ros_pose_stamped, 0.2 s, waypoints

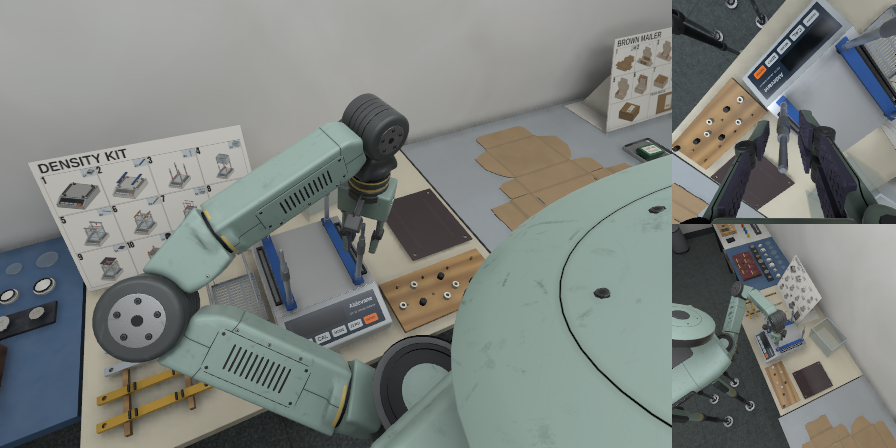R 493 -131 1026, 0 0 -100, 85 53 0, 34. Base. Camera 207 156 1542, 51 -40 -76, -60 -80 1
pose: {position: {x: 0.4933, y: -0.1306, z: 1.0264}, orientation: {x: -0.484, y: -0.875, z: 0.000, w: 0.001}}
gripper: {position: 0.0337}
base: {forward: 0.0000, left: 0.0000, turn_left: 0.000}

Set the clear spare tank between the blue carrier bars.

pose: {position: {x: 0.4932, y: -0.1306, z: 1.0661}, orientation: {x: -0.446, y: -0.895, z: 0.000, w: 0.002}}
base: {forward: 0.0001, left: 0.0000, turn_left: 0.000}
